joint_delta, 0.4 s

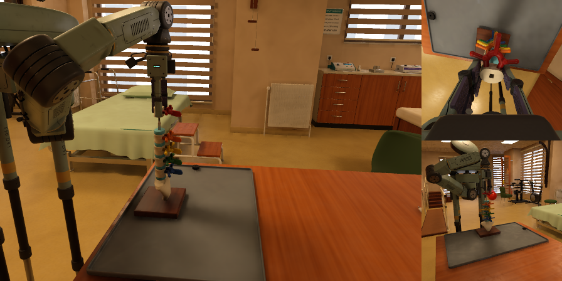R joints 49 114 -52 122 -48 105 -115, 499 116 316, 0 0 -100, 38 -92 0, 39. Torso joints 620. Base. Camera 874 -642 501, -26 91 -32, 96 29 2

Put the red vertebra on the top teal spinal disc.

R501495495507495495501490 B500500500
